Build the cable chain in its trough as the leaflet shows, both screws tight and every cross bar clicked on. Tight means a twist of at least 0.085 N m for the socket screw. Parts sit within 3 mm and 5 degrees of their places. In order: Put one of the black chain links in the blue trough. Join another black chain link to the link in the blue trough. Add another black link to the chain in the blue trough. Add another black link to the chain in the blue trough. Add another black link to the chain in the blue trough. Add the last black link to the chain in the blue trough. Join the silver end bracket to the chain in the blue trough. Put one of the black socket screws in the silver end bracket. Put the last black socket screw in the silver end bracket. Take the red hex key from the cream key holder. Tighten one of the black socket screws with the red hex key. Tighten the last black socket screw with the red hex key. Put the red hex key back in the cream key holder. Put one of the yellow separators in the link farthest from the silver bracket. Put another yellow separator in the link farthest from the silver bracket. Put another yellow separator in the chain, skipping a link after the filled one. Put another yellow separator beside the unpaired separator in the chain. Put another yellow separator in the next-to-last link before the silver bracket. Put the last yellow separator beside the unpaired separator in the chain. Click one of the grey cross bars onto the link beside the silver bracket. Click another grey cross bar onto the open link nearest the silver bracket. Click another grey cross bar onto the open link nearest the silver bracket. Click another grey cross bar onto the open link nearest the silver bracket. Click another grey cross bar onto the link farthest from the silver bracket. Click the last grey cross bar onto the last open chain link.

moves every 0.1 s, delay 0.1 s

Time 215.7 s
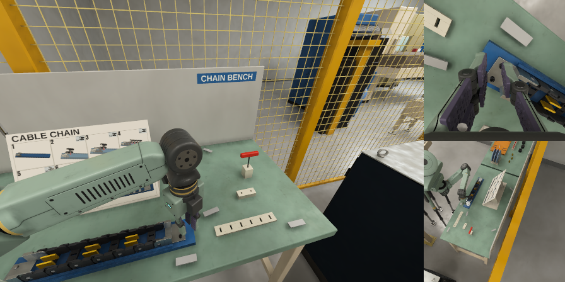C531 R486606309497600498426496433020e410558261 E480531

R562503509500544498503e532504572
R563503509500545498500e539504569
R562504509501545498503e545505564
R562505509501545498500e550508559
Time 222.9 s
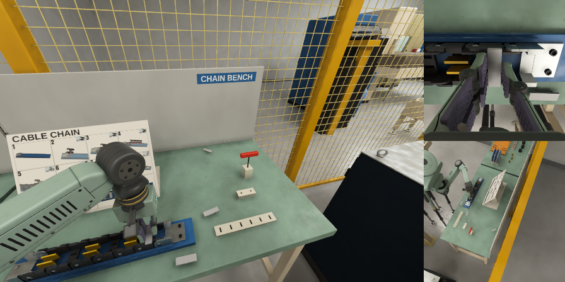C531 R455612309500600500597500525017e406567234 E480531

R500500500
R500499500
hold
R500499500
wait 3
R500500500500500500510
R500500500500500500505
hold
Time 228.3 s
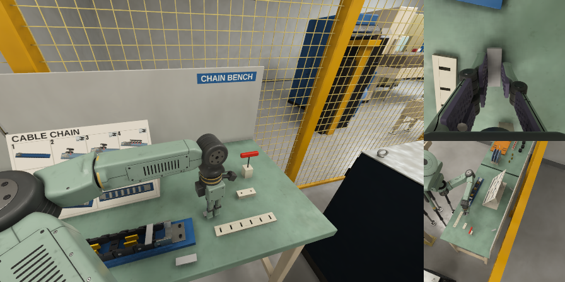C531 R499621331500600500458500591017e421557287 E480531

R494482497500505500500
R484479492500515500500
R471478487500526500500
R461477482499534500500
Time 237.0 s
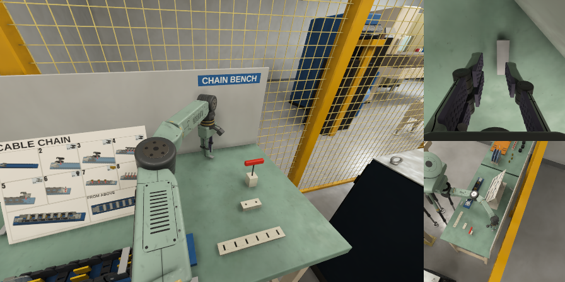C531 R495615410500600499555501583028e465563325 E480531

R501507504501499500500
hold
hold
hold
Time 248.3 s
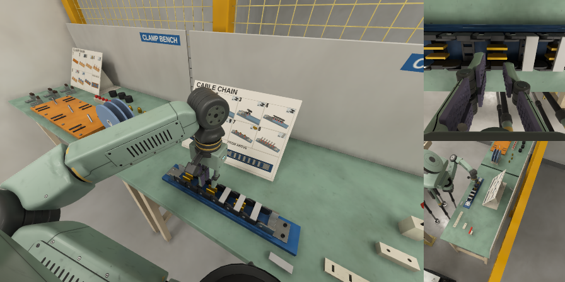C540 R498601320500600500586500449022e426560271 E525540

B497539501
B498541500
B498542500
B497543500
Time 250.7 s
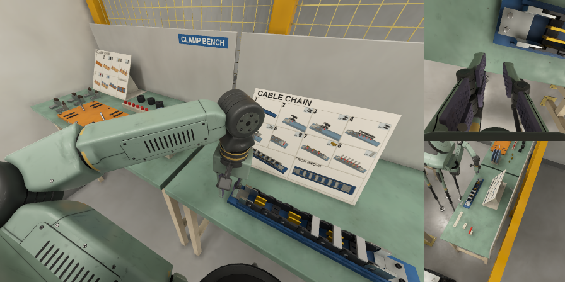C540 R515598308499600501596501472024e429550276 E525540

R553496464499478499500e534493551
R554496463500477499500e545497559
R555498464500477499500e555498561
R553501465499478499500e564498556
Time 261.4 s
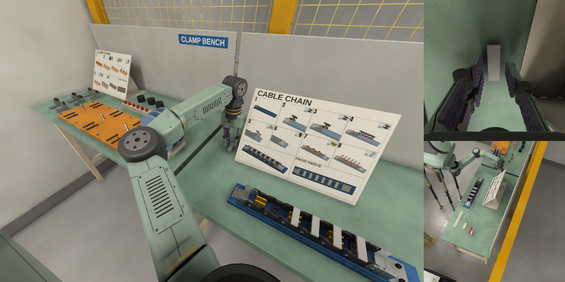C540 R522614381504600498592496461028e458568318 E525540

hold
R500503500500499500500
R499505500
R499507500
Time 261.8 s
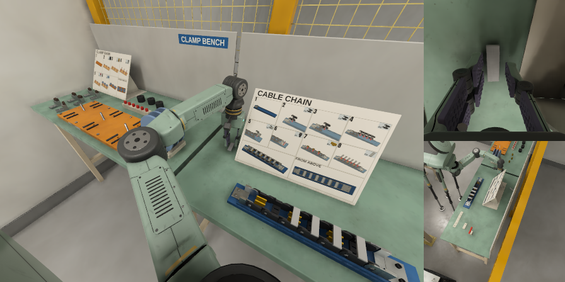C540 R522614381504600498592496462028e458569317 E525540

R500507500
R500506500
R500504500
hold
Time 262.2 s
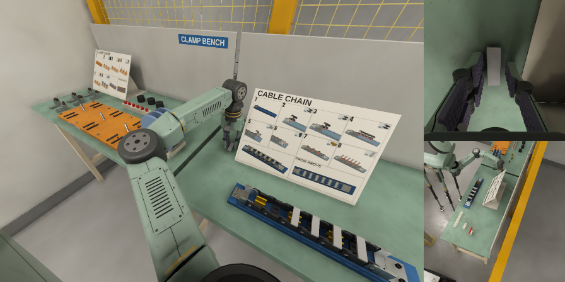C540 R522617381504600498592496462028e458570317 E525540

hold
hold
R500500500500500500480
hold
hold
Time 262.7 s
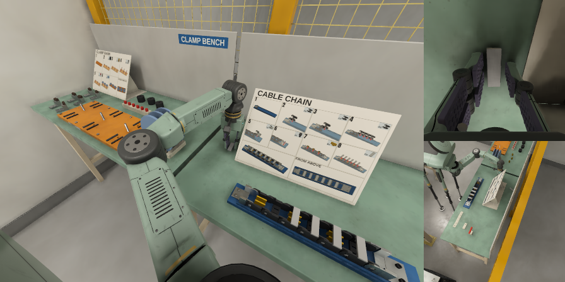C540 R522617381504600498592496462027e458570317 E525540

hold
hold
hold
hold
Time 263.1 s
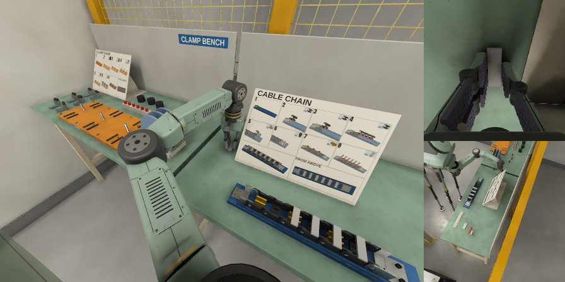C540 R522617381504600498592496462017e458570317 E525540

hold
R500496500
R500488500
R495483493
R487481482500501500500
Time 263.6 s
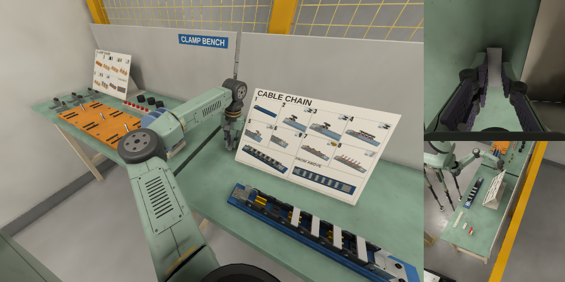C540 R522615381504600498592496462017e458569317 E525540

R484481467500502500500
R488482452500503501500
R501484444500503501500
R516486444499504501500
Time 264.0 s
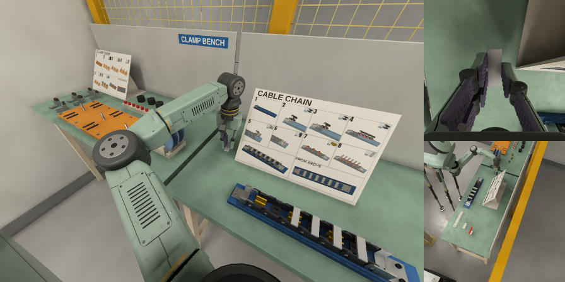C540 R517607367503600500591497459017e448565309 E525540

R527489445498504501500
R532491445499504501500
R530493446499503501500
R526495442499503500500
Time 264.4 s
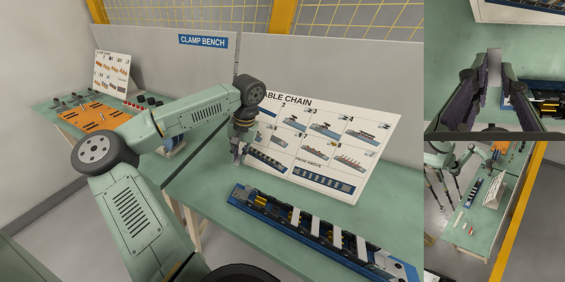C540 R526602344501600500589499454017e446561305 E525540

R521498445499503500500e503489499
R517501450499503500500e504488499
R513504457499503500500e505492501
R509507466499502500500
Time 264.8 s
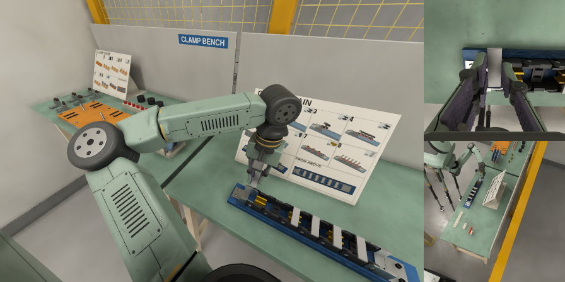C540 R535601320500600501587500451017e447555305 E525540

R505509478
R503511491499501500500
R501509498
hold
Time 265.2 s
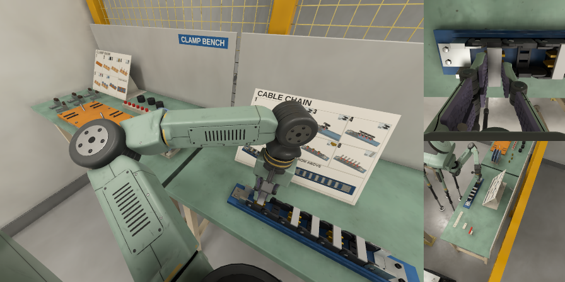C540 R538605310500600500586500449017e448555306 E525540

hold
hold
R500501501
R500502502
R500504501
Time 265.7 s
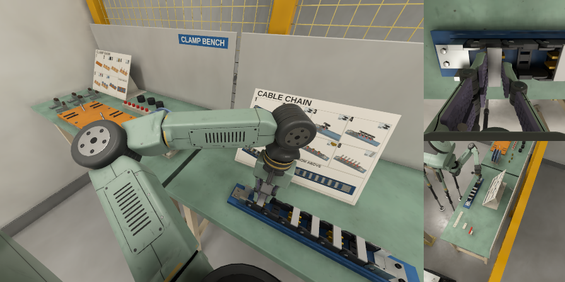C540 R538606310500600500586500448017e448556306 E525540

R500505500
R500506500
R500506500
R500507500
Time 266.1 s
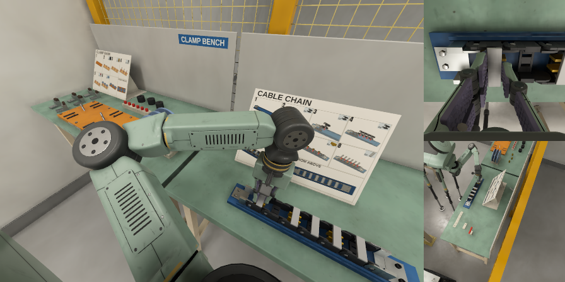C540 R538608311500600500586500449017e448557306 E525540

R500508500
R500509500
R500509500
hold
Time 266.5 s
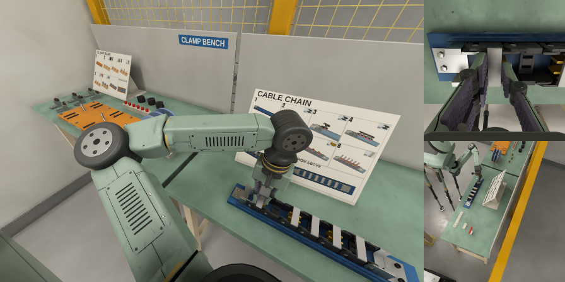C540 R538609311500600500586500449017e448557307 E525540

hold
R499505500
R499501500
R499499500
R499498500
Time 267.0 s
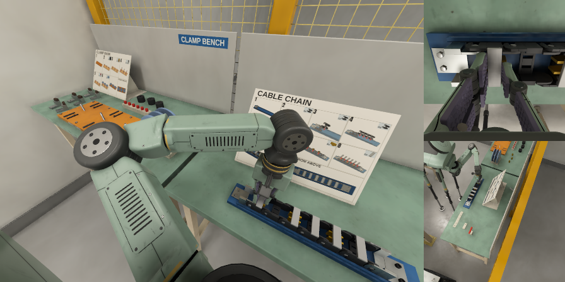C540 R538609311500600500586500449017e448557306 E525540

R500498500
hold
hold
hold
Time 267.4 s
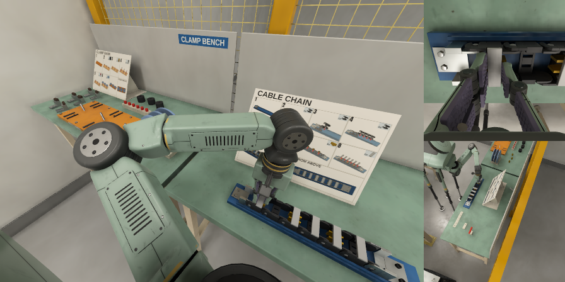C540 R538608311500600500586500449017e448557307 E525540

hold
R500501500500500500510
R500501500500500500505
R500501500
hold
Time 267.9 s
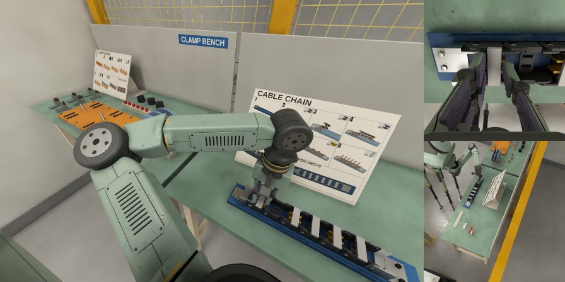C540 R538609311500600500586500449022e448557307 E525540

hold
hold
R500491500
R500478500
R500462500
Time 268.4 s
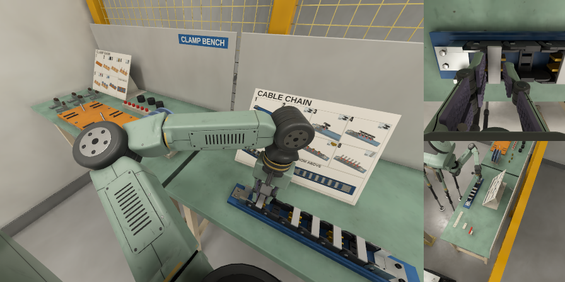C540 R538606311500600500586500449022e448557306 E525540

R500450500e506477494
R500451500e507476494
R500459500e507481496
R500472500e505487497
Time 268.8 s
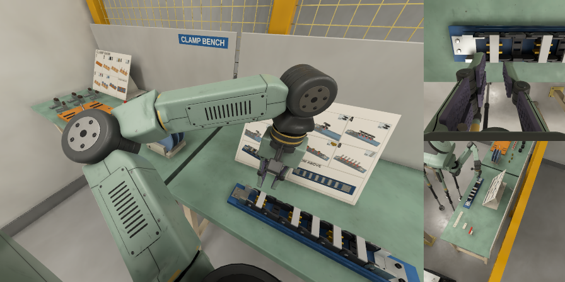C540 R538586311500600500586500449022e450548304 E525540

R500483500
R500491500
hold
hold
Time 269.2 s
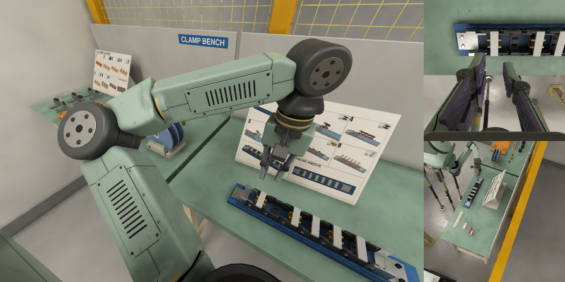C540 R538579310500600500586500449022e452544303 E525540

hold
B501502500
B503506500
B507512500
B511518500
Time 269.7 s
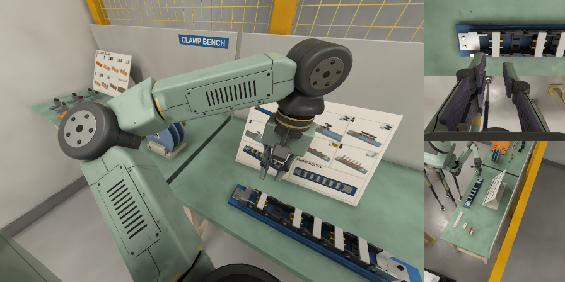C540 R538579311500600500586500449022e452544303 E525540

B515523500
B518529500
B520533500
B523536500
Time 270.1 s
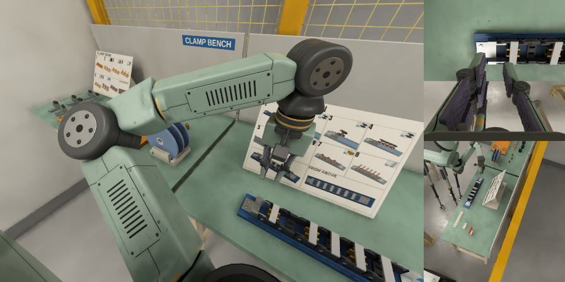C540 R538579311500600500586500449022e452544303 E525540

B525539500
B526541500
B525541500
R500500500 B525541500
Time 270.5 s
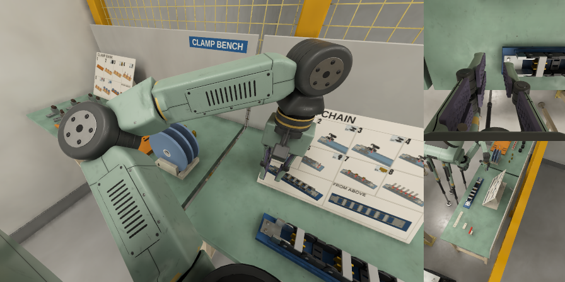C540 R538579310500600500586500449022e453544301 E525540

B525540500
B524537500
B522535500
B520532500
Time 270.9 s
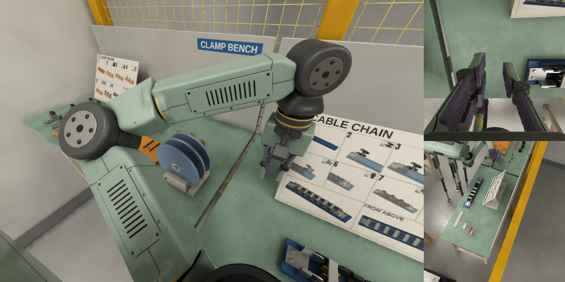C540 R538579311500600500586500449022e453544301 E525540

B517527500
B514522500
B510516500
B506510500
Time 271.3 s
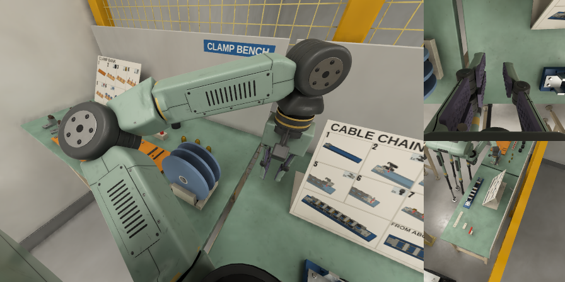C540 R538579311500600499586500449022e452544302 E525540

hold
hold
hold
hold
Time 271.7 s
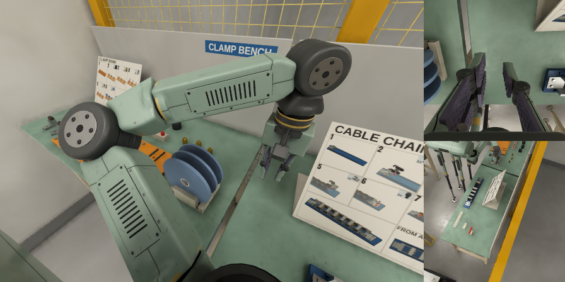C540 R538579311500600500586500449022e451544304 E525540

hold
hold
hold
R506500510500501500500
R513500522500503500503
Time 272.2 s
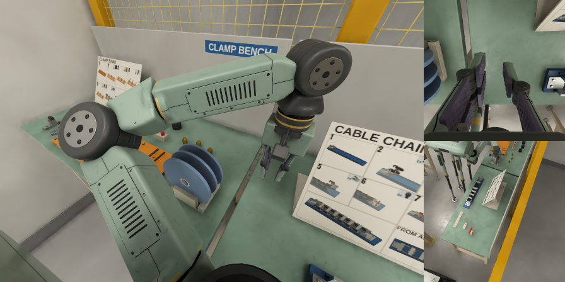C540 R538579311500600500586500448022e453544304 E525540

R521500536500506500500
R527500547501507500500e530501523
R530500552501508500500e535500523
R533500554501509499500e538502523
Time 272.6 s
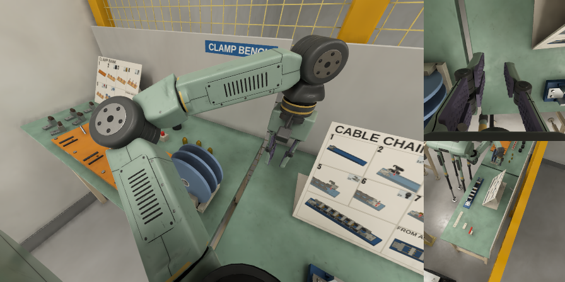C540 R546579325500600499582500442025e461545311 E525540

R534501554502510499500
R534502552502510499504
R538503550502511499500
R542505545503511498500
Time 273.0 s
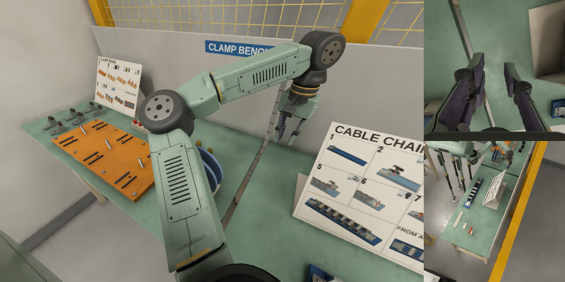C540 R561579348500600499573499431025e479547321 E525540

R549507534503510498500
R556510522503509498500
R557515503502506499500
R555521489502503499500
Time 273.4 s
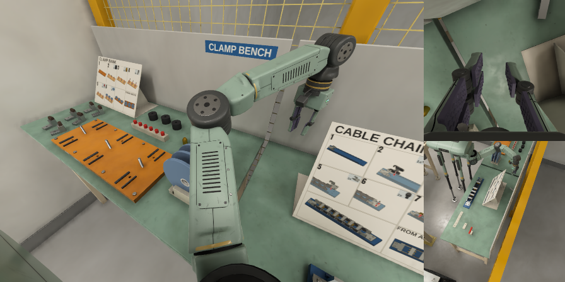C540 R581582363502600501561499421029e502550327 E525540

R550529482502502499500
R542536481
R533541485
R524540491
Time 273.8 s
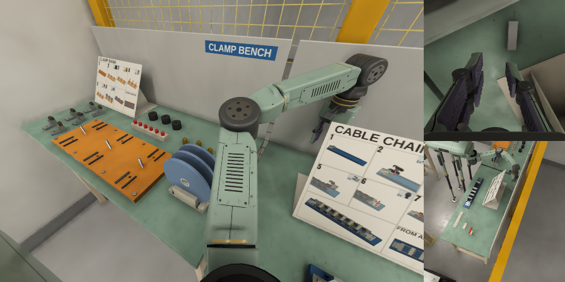C540 R603595357502600502559500419029e518555329 E525540

R516535495
R511529496
R507520498
R504513499
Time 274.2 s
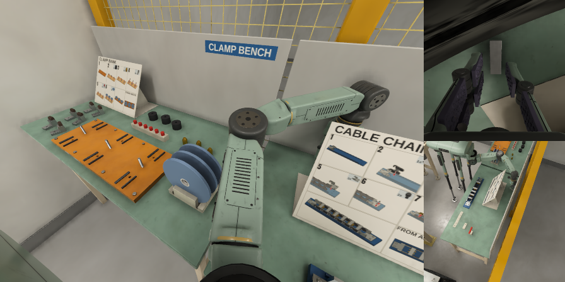C540 R611611354503600502559500419029e523563330 E525540

R502506500
hold
R500500500
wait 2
R499502501
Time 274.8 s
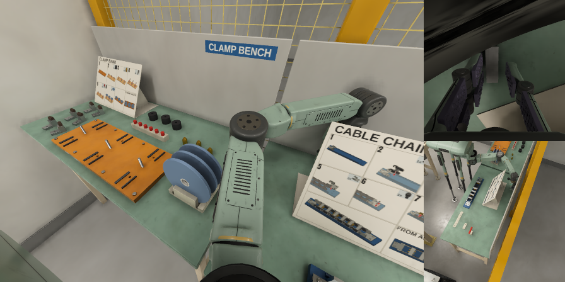C540 R612614354503600502559500419029e523564330 E525540

R498505502500499500500
R499507502
R500508501
R500506500
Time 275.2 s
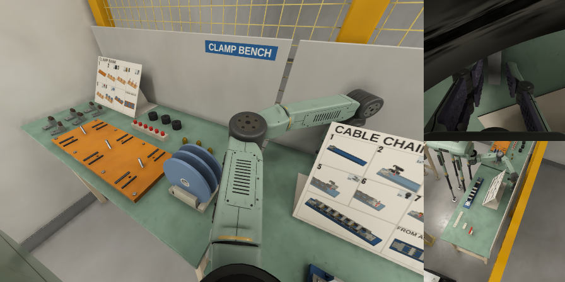C540 R611616355503600502559500420029e523565330 E525540

R500503500
R500501500
hold
hold
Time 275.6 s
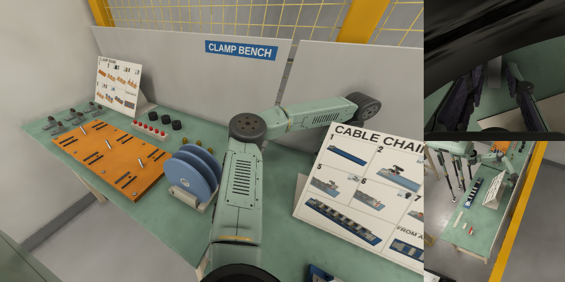C540 R611617355503600502559500420029e523566331 E525540

hold
R500500500500500500479
hold
hold
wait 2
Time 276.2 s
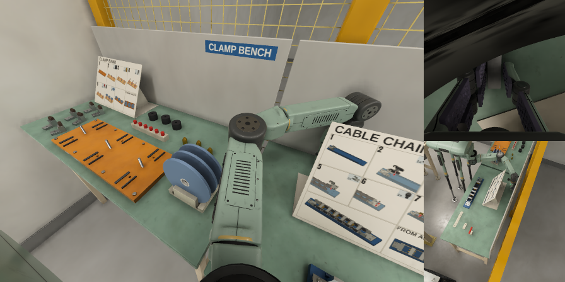C540 R611617355503600502559500420018e523566331 E525540

hold
hold
hold
R500496500
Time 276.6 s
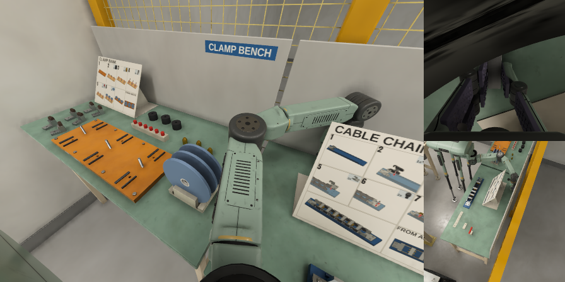C540 R611617355503600502559500420017e523566331 E525540

R500488500
R497480500
R494474501
R487465504
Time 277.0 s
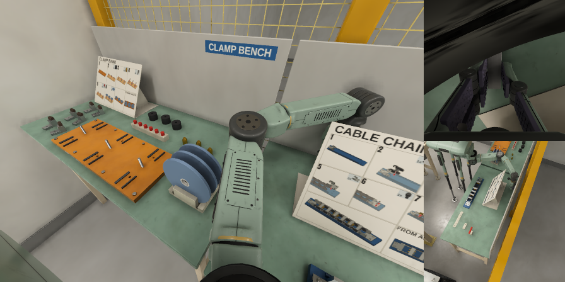C540 R611613355503600502559500420017e522564330 E525540

R478454508
R468449514
R460454518
R453464520499499501500
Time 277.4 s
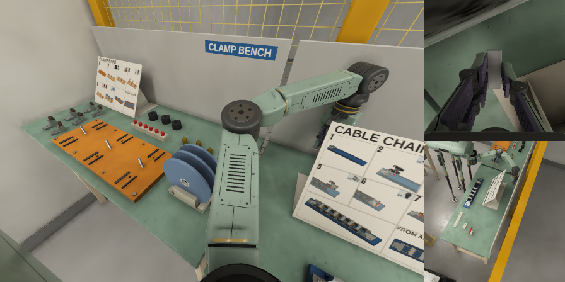C540 R602594358503600503559500420017e517555329 E525540

R446472518499498501500
R443480506499495501500
R444487486499492501500
R451492467499490502500e446491487
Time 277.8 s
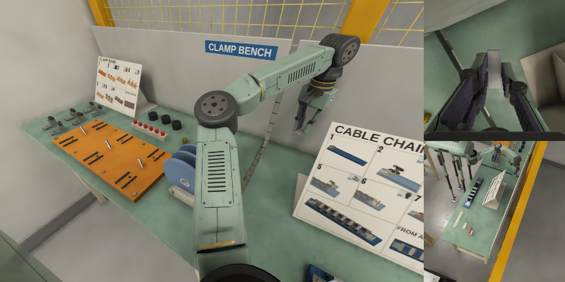C540 R580581364503600502562500422017e500549327 E525540

R459495452499488502500e450490484
R469497444498488501500e458491483
R477499439498488501500
R485500437498490501500
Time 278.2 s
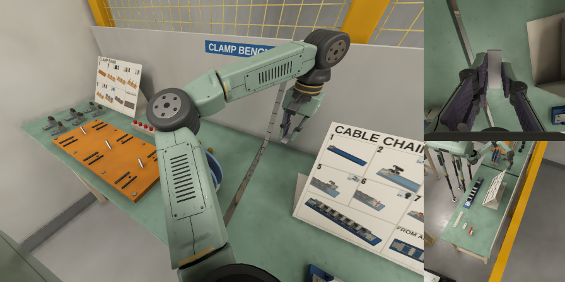C540 R561579346502600503575501433017e478545320 E525540

R492500435499492500500
R498501434499493500500e489487487
R504501435499494500500
R511502436499496499500e512495503
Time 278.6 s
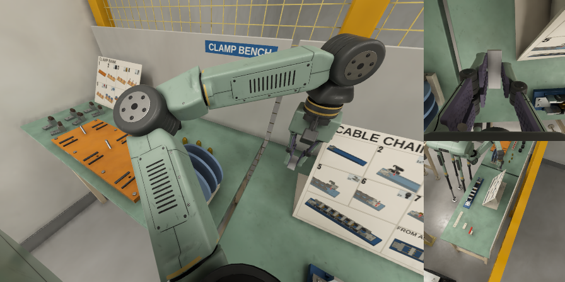C540 R557579318501600503583501444017e469541313 E525540

R517503435499497499500e526502514
R522504437e540503519
R525505438499499500500e552502520
R528507439e563503519
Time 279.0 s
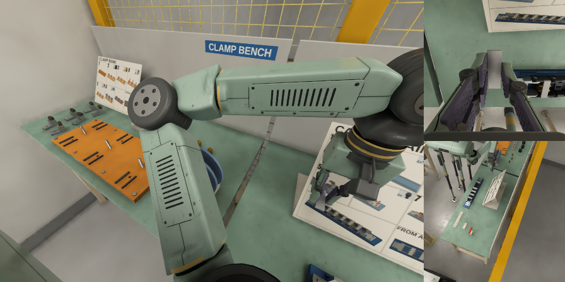C540 R563579292502600504585501448017e478539317 E525540

R529510440e570505515
R529515443e574508510
R529521446e576512505
R528528450e571513499
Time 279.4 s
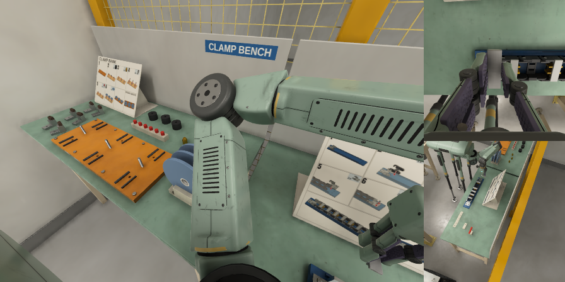C540 R577585264501600504586501448017e516541323 E525540

R524532458e561517496
R518534468e549522497
R512532479e531518498
R506527487e517512499
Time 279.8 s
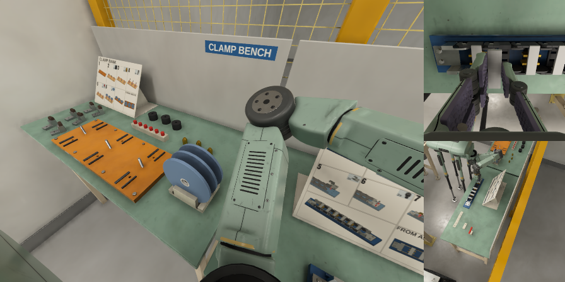C540 R585597249501600504585501448017e534546321 E525540

R502519493
R501512497
hold
hold
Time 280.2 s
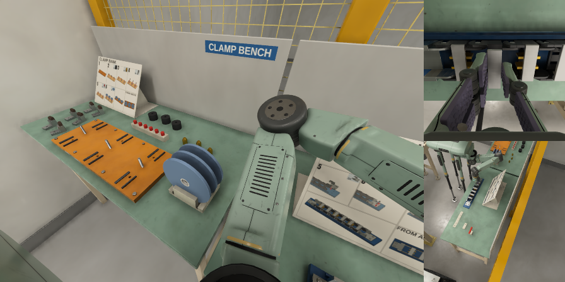C540 R587605246502600503585500448017e539550321 E525540

hold
R500500501
R501501502
hold
